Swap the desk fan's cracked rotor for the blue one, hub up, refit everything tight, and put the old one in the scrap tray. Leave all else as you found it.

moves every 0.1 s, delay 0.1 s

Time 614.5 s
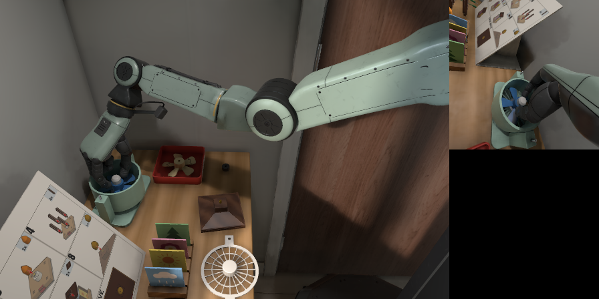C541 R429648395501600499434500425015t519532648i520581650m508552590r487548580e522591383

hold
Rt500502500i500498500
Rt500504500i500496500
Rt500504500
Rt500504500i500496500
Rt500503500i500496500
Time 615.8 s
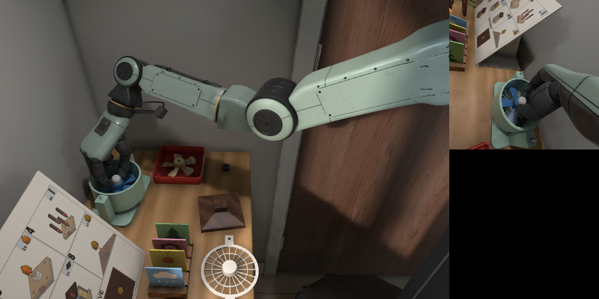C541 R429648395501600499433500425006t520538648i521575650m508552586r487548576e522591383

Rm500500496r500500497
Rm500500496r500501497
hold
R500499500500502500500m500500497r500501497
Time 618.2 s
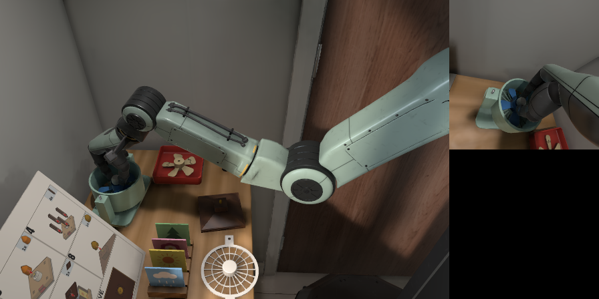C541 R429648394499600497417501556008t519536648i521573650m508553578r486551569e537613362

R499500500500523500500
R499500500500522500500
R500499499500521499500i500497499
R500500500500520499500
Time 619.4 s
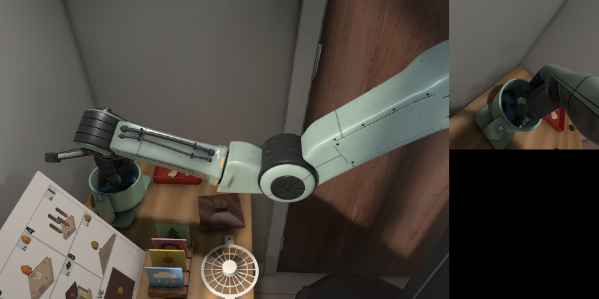C541 R429648393496600498484501599007t520537649i521574650m508553578r486551569e525603355

Rt501506499i500497499
Rt501502500i500499500
Rt500499500i500501500
hold
Rt500499500i500501500
Ri500501500
Rt501498500i500503500
Rt501497500
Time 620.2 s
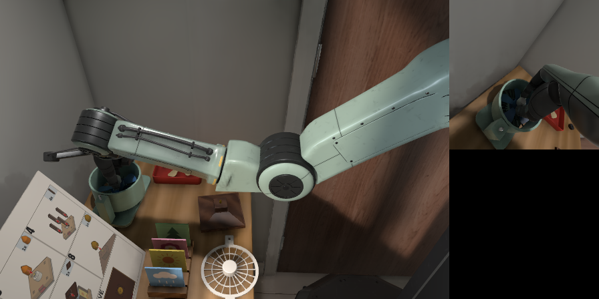C541 R429648393496600498485501599011t519535649i521576650m508553578r486551569e524603356

hold
Ri499502500m500500502r500499504
Rm500501505r500499506
Ri499502500m500501506r500499507
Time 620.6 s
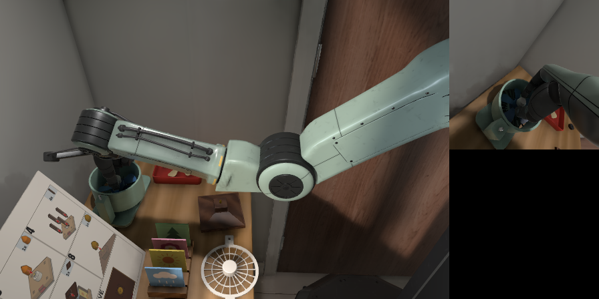C541 R429648393497600498485501599015t520532649i521579650m508553579r487550571e524602356

Rm500501505r500499506
Rt499500500m500498506r500499504
hold
Rm499499504r500500501
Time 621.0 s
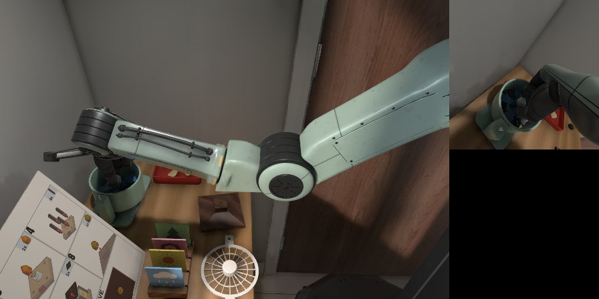C541 R429648393497600498485501599015t520532649i520581650m508553587r487548579e524602356

R500500500500494500500r500500501
R500500500500486500500
R500500500500480500500
R500500501501477500500
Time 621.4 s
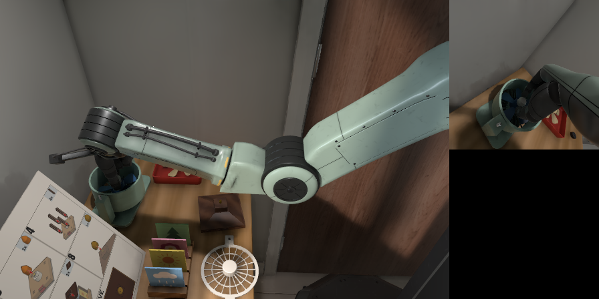C541 R429648393497600498471501596015t519532649i520581650m508552589r487548580e526605356

R500500500501473501500
R500500500500470501500
R500500501500468501500
R500500500500467501500
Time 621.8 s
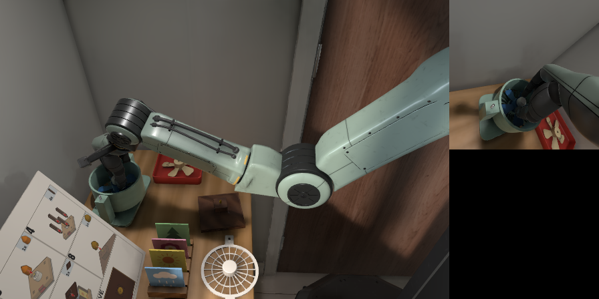C541 R429648393498600498433500574015t519532649i520581650m508552589r487548580e534611359

R500500500500467501500
R500500500500467501500
R499500501500467501500
R499500501499468501500
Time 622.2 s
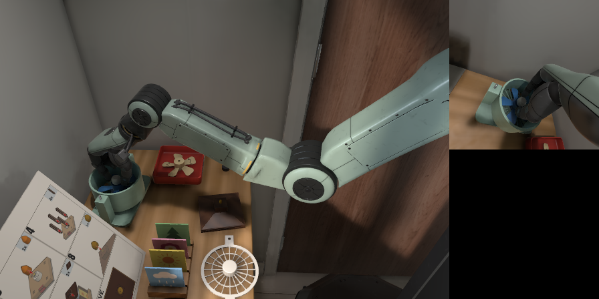C541 R430648394499600498405499532015t519532649i520581650m508552589r487548580e539614364

R500500501499468501500
R500500500500467500500
R499500500500466500500
R499500500499467500500
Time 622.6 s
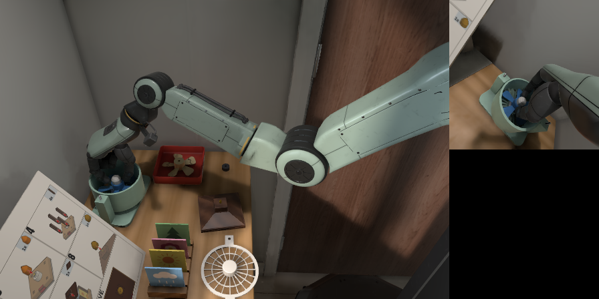C541 R430648394499600499402499482015t519532649i520581650m508552589r487548580e537610372

R500500500499469500500
R500499500499472500500
R500499499500475500500
R500499500501479499500
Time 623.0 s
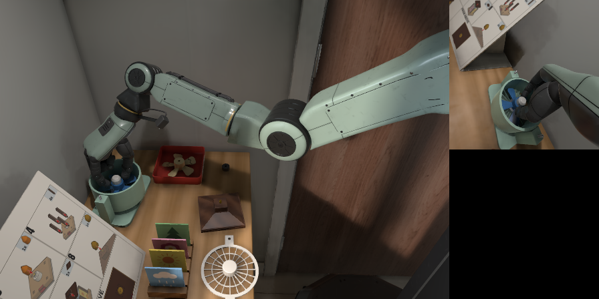C541 R429648395499600499423499436015t519532649i520581650m508552589r487548580e527597381

R500500500501484498500
R500500500500491498500
hold
R500499500500500500500
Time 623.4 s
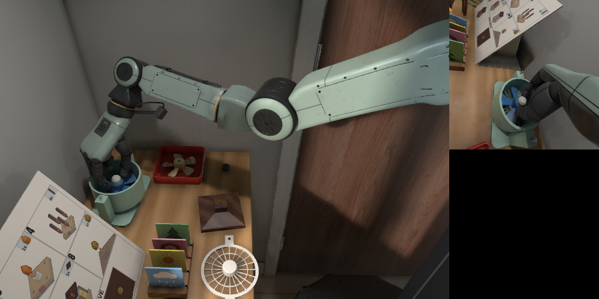C541 R429648395502600499434501425015t519532649i520581650m508552589r487548580e522590383

hold
R500500499t500503500i500498500
Rt500506499i500496500
Ri500495500
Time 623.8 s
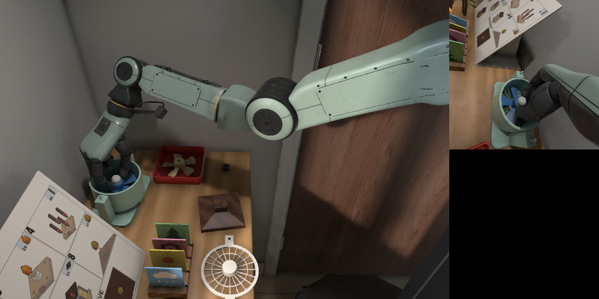C541 R429648395501600499433500425013t519533649i520580650m508552589r487548580e522590383

Rt500505500i500495500
Rt500499500i500495500
Ri500495500
Rt501503499i501497499r500500499
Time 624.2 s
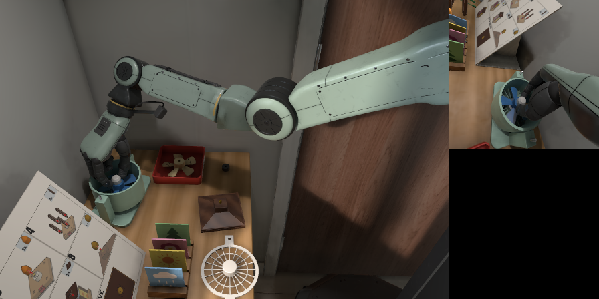C541 R429648395501600499433500425008t519536649i521575651m508552589r487548580e522590383

Rt501507499i501494498m500500496r500500497
Rr500500496
R501500500500501500500i501494498
R500500499500505500500t501506498m500500496r500500497
R500500500500509500500r500500497
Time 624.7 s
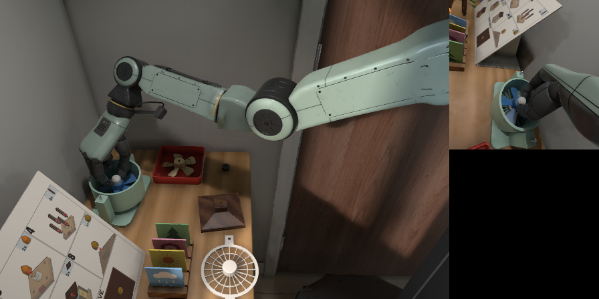C541 R429648395501600499433500426007t519537649i521574650m508553586r487548576e522591383

R500500500500511500500m500500496r500500497
R500499500500513500500t501506499m500500496r500501497
R500499500500516500500t501504499i500496499
R500499500500518500500r500502499
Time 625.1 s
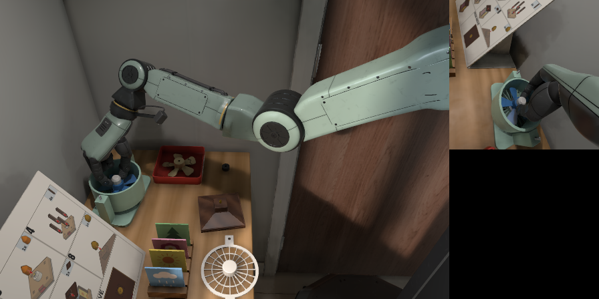C541 R429648395502600499422501438007t519537648i521574650m508553581r487549572e526597381

R500500499501519500500i500497499m500500501r500501500
R500500499501520500500i500496499
R500499500500521501500t501506499
R500500500500522501500t502506499i501495499
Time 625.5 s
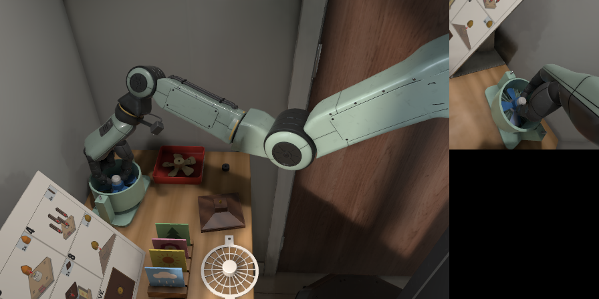C541 R429648394501600499407501463007t519537648i521574650m508553580r487550571e532605376

R500499500500523500500t502507499m500500499r500500499
R500499499500523500500i501494499m500501498
R500500499500524500500r500501498
R499500499501525500500
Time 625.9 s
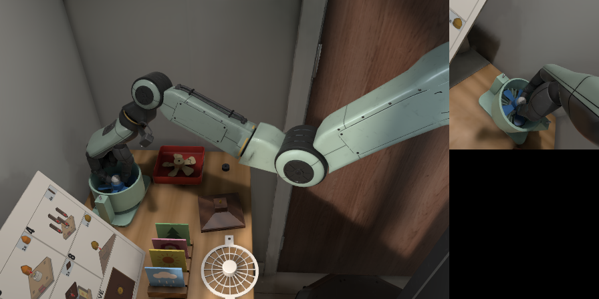C541 R430648394500600498400500498007t519537649i521574650m508553579r487550571e537611371

R499500499501525499500
R500500500500525499500
R500500500500525500500
R500500499500525500500
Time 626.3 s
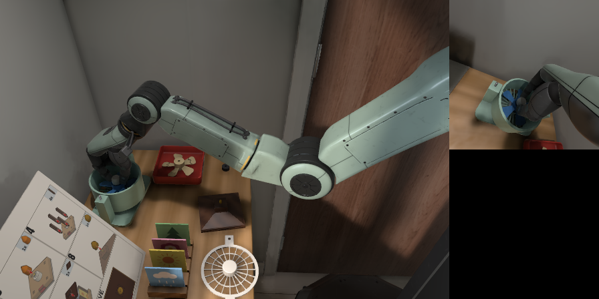C541 R429648394500600497407501536007t519537649i521573650m508554578r487551569e538613365

R499500499500524500500
R499500499501524499500
R500500499501524499500
R499500500500523500500
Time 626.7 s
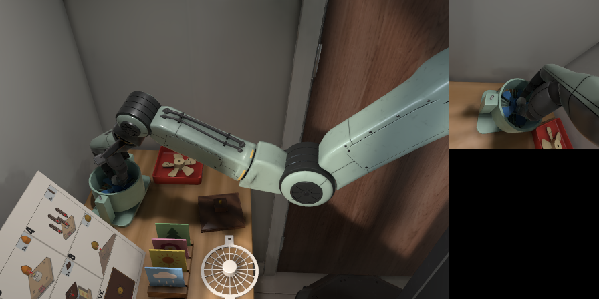C541 R429648394499600497426501568008t519537649i521573650m508554578r487551569e536613360

R499500500500521500500
R499500500500520499500
R499500499500519499500
R500500499500518500500t503508498i500496499m500500499
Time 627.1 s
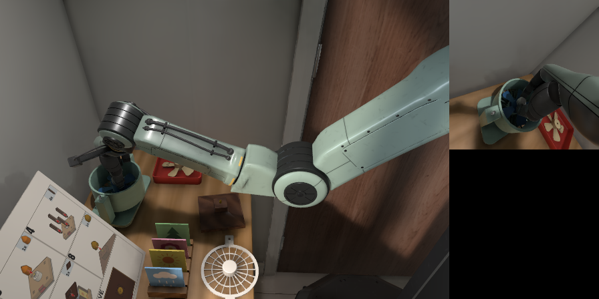C541 R429648394497600497453501588008t518536649i521573650m508554578r487551569e531609358

R500500500500516500500
R499500500500514499500
R499500500500512499500
R500500500500509499500
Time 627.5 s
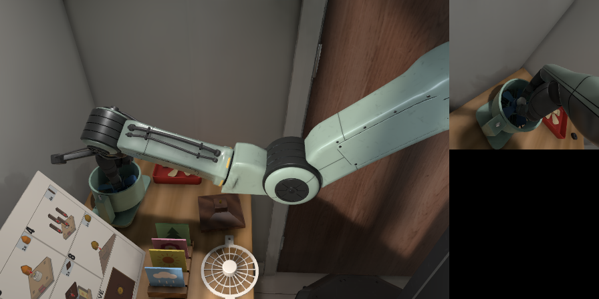C541 R429648393496600498476501597007t518537649i521573650m508554578r487551569e526605356

R500499500500505499500
hold
hold
Rt502505499i500497499
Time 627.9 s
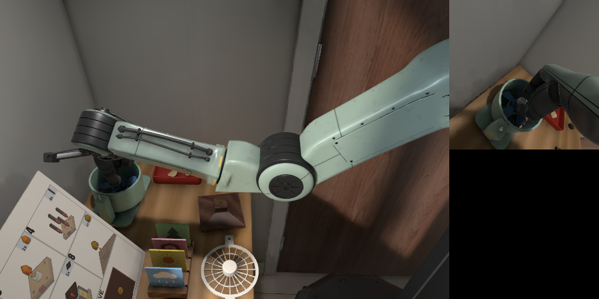C541 R429648393497600498485501599007t519537649i521573650m508554578r487551569e524602355

Rt501502500i500499500
Rt500499500i500501500
hold
Rt500499500i500501500
Ri500501500
Rt500497500i499504500
Rt501495500i499505500m500499503r500499503
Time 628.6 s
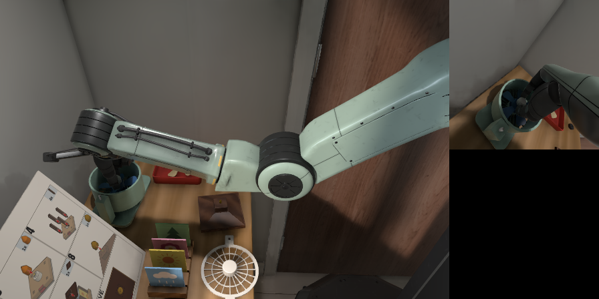C541 R429648393497600498485501599011t518535649i521575650m508554578r487551569e524602356

Rt501497500m500498505r500499506
Rt501500500m500500504r500498508
Rm500498505
Rm500498505r500499504
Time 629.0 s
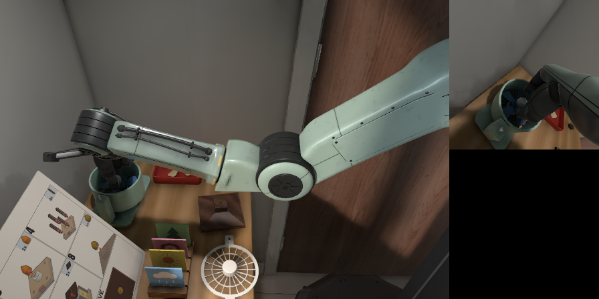C541 R429648393497600498485501599016t519532649i520580650m508552582r487549576e524602356

hold
Rm500500503
Rm500501502r500500501
hold
Rm500501501
R500500500500499500500m500501501
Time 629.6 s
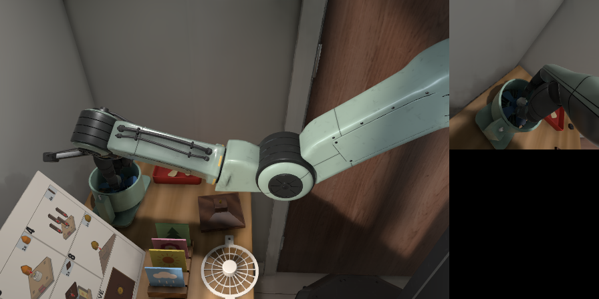C541 R429648393497600498485501599014t519532649i520580650m508551588r487549580e524602356

R500500500500492500500m500501502
R500500500501485500500
R500500500501480501500m500501501
R500500500500476501500
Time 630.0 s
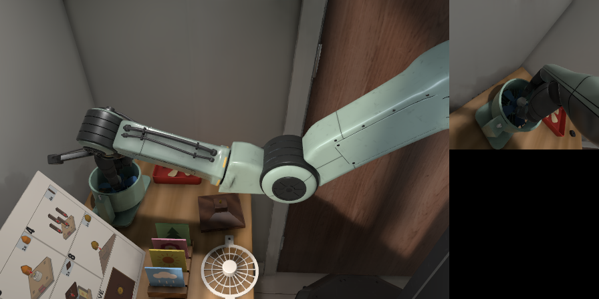C541 R429648393497600499473501596015t519532649i520580650m508552589r487549580e527605356

R500500500500472500500
R500499501500469500500
R500500501500468501500
R499500500500467501500
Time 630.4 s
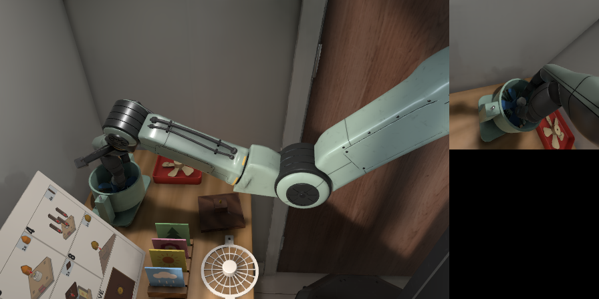C541 R429648393498600498436500577015t519532649i520580650m508552589r487549580e535612359

R499500500500467501500
R500500500500467501500
R500500500499467501500
R500500500499467501500
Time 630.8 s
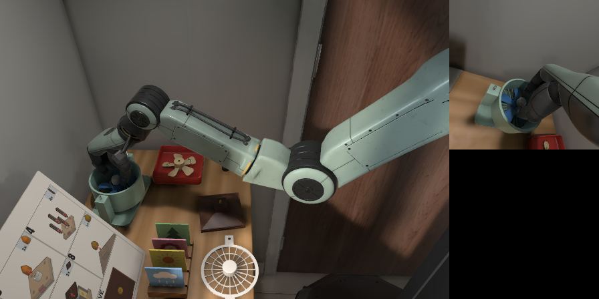C541 R429648394499600498407499536015t519532649i520580650m508552589r487549580e539614364

R500500500500467500500
R500500500500467500500
R499499500499467500500
R499500500499467500500
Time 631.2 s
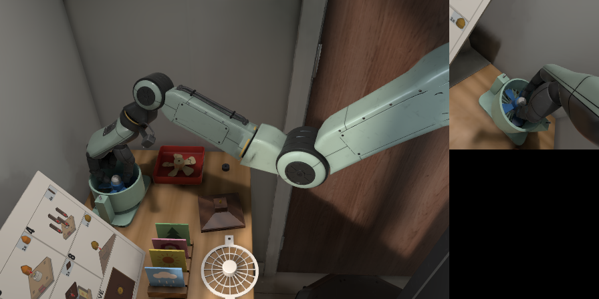C541 R430648394499600499401499486015t519532649i520580650m508552589r487549580e536610372

R500499500499469500500
R500499500499472500500
R500499500500476500500
R500500499500480498500
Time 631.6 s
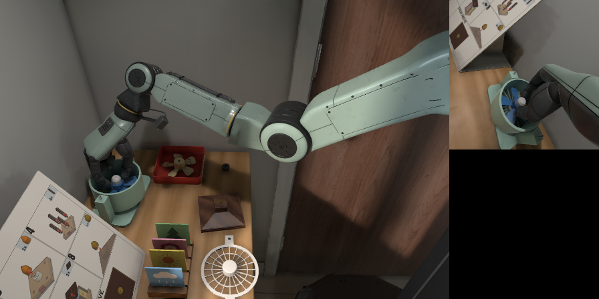C541 R429648394499600498419499442015t519532649i520580650m508552589r487549580e528599380

R500500499500485498500
R500499499500493499500
hold
hold
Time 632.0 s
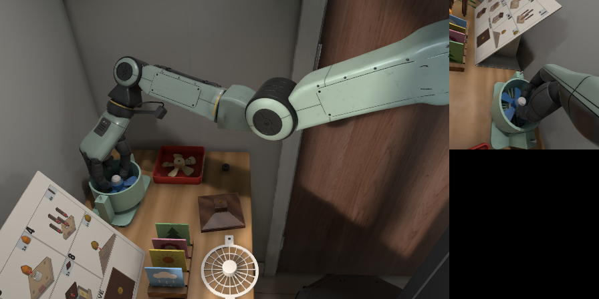C541 R429648395501600499434500425015t519532649i520580650m508552589r487549580e522590383

R500500500500500500500
hold
hold
Rt500504500i501496500
Rt500506500i501493500
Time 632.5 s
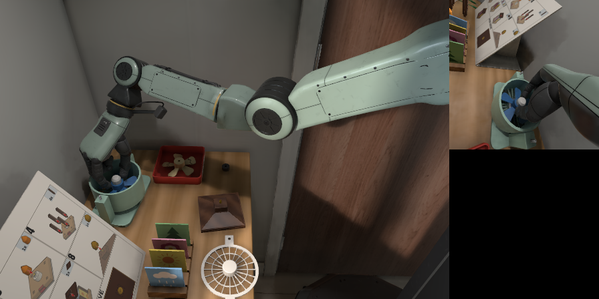C541 R429648394501600499434500425015t519532649i520580650m508552589r487549580e522590383

Rt500506500
Rt500501500i501493500
Rt500504499i500496499
Rt501509497i501492497m500500498r500500498
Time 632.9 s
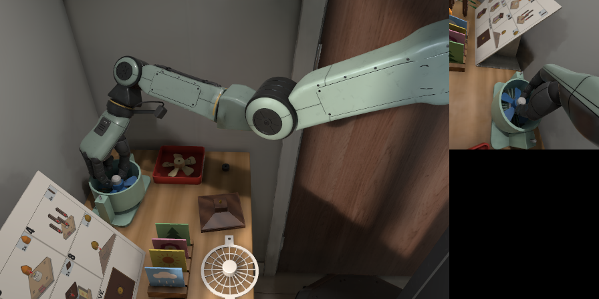C541 R429648394501600499434500425008t519536649i521574651m508552590r487549580e522590383

Rt501515496i502488496m500499496r500500496
Rt501516495i502486495
Rm500500496r500500496
Rt501511497i501490497m500500496r500500497
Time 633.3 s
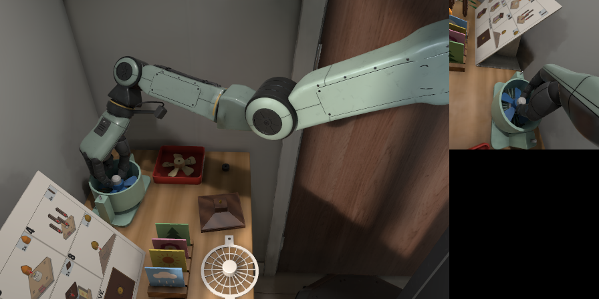C541 R429648394501600499434500425006t519538649i521573650m508552586r487549576e522590383

Rt501507499i501494499m500500496r500500497
Rm500500496r500501497
Rm500500496r500501497
Rr500501497
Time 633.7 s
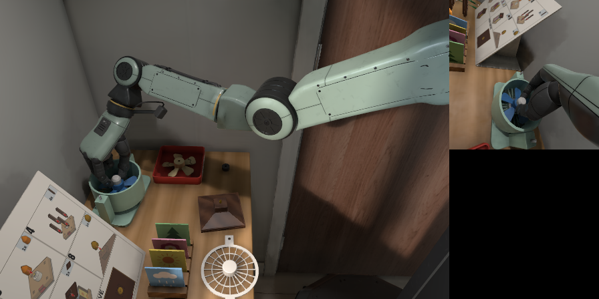C541 R429648394501600499434500425007t519537649i521574651m508552581r487549572e522590383

Ri501493498m500501498r500501498
hold
hold
R500500500500503500500
R500500500500505500500
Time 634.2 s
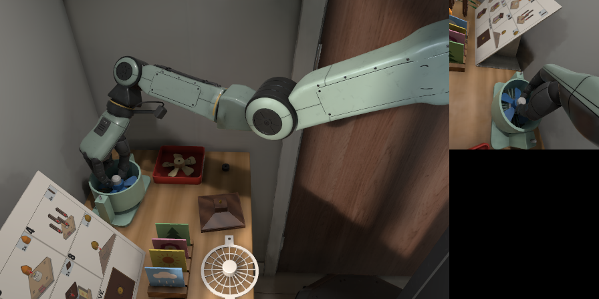C541 R429648394501600499433500426007t519537649i521574650m508553578r487551569e522590383

R500500500500507500500
R500500500500509500500
R500500500500511500500t501508498
R500500500500512500500
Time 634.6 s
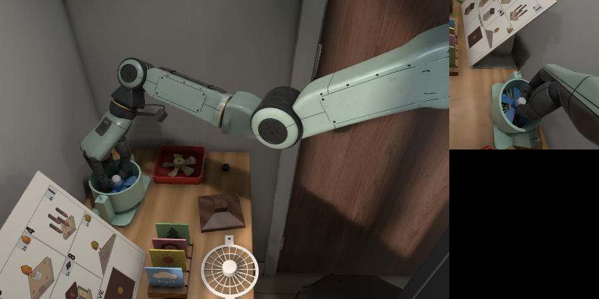C541 R429648394501600499425500434007t519537649i521574650m508553578r487551569e525594382

R500500500500512500500
R500500500500512500500
R500499500501512500500
R500500500501512500500
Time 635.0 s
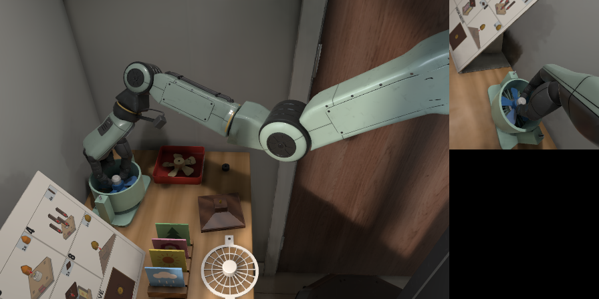C541 R429648394501600498414500450007t519537649i521574650m508553578r487551569e529600379

R500500501500511500500
R500500501500509500500
R500500500500508500500
R500500500500507500500
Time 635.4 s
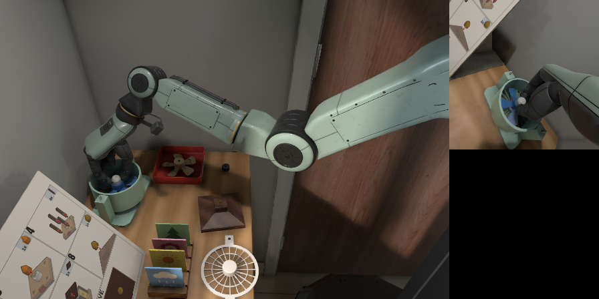C541 R429648394501600498407500464007t519537649i521574650m508553578r487551569e532605376

hold
hold
R500500500500503500500
R500500500500506500500
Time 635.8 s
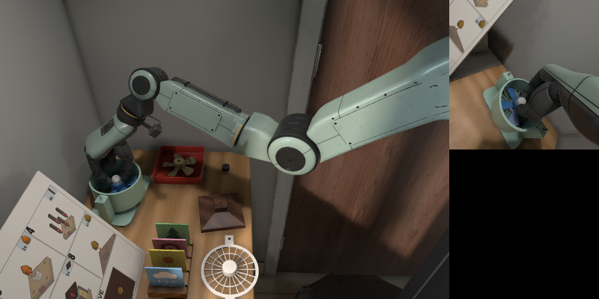C541 R429648394501600498405500469007t519537649i521574650m508553578r487551569e533606375

R500500499500508500500
R500501499500509500500
R500500500500510500500t502508498
R500500500500510499500t502510497i501492497m500501499r500501499
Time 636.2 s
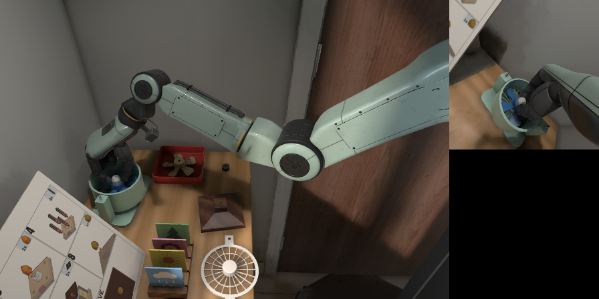C541 R430648394501600498402500481007t519537649i521574650m508553578r487551569e535608373

R500500500501509499500t502508498i501493498m500501498
R500500500501507500500i501494498m500500499
hold
R500500500500501500500m500500501
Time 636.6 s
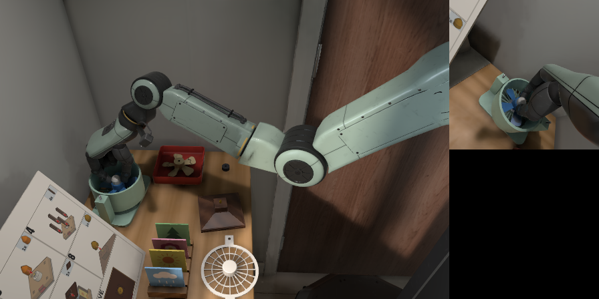C541 R430648394501600498400501493007t520537649i521574650m508554577r487552568e536610371

Rt501507498
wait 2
R499500499500503500500
R499500499500506500500
R500500499500508500500t502509498i500493498
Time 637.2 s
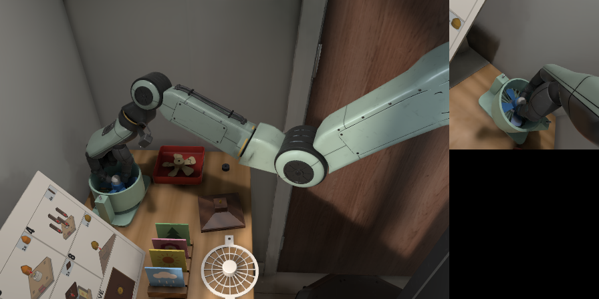C541 R429648394501600498400501496008t519537649i521573650m508554577r487552568e536610371

R500500499500510500500t503510498i501492498m500500499
R500500499500510500500t502512497i501491497
R500499499500510500500i501490497r500500499
R500499499500509500500t503514497i502489497m500500499
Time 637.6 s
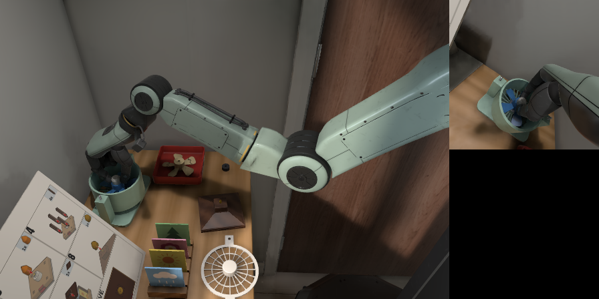C541 R429648394501600498400501510007t519537649i521573650m508554577r487552568e537612369

R500500500500507500500t503515496i502487496
R500500500501504500500
Rt504515496
R500500499500500500500
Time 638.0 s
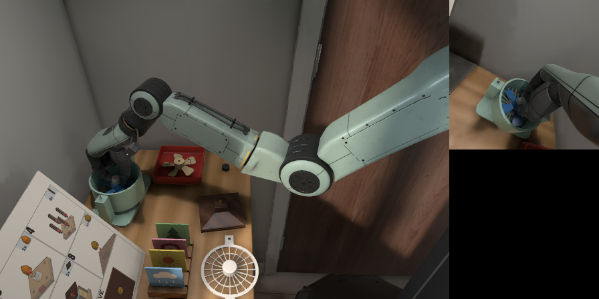C541 R429648394500600498402501520007t519537649i521573650m509554576r487552568e538613367

hold
hold
R500500500500503500500
R500500500500506500500
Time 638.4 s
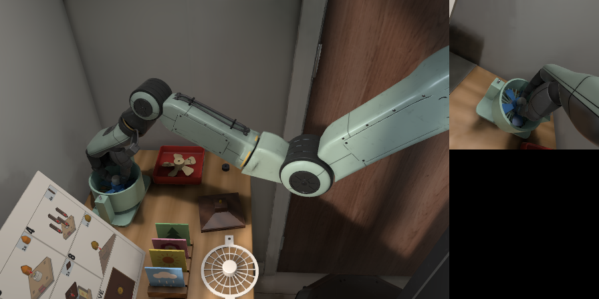C541 R430648394500600498402501520007t519537649i521573650m509554576r487552568e538613367

R500500500500508500500
R500500500500510500500
R500500500500511500500
R500500500500510499500
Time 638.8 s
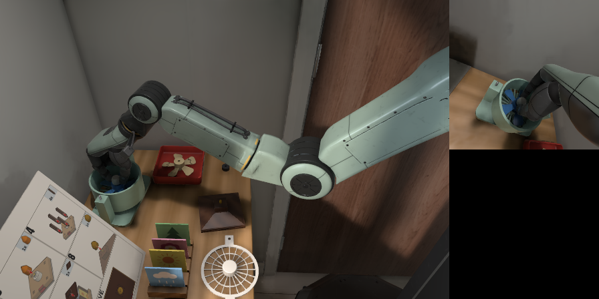C541 R429648394500600498405501531007t519537649i521573650m509554576r487552568e538613365

R500500500500509499500
R500499500501507500500
R500499500501504500500
hold
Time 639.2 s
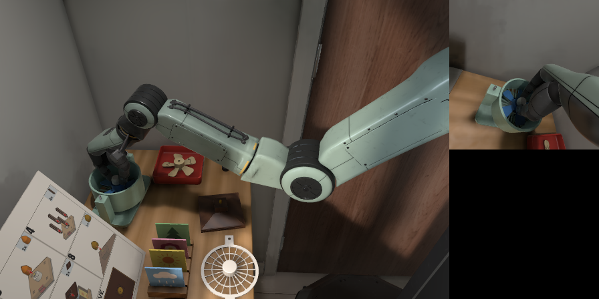C541 R429648394500600498410501544007t518537649i521573650m509554576r487552568e538613364

hold
R499500500500503500500
R499500500500505500500
R499499500500506500500t506516495
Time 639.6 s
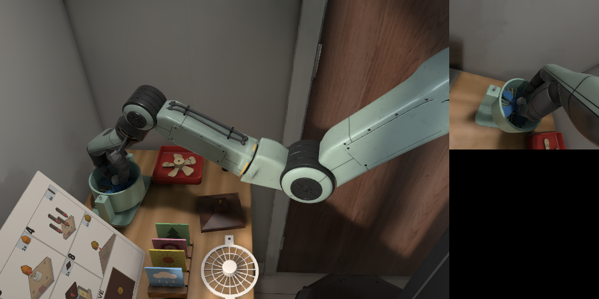C541 R429648394500600498411501546007t518537649i521573650m509554576r487552568e538613363

R499499500500508500500
R499500500500507500500
R499499500500506500500
hold
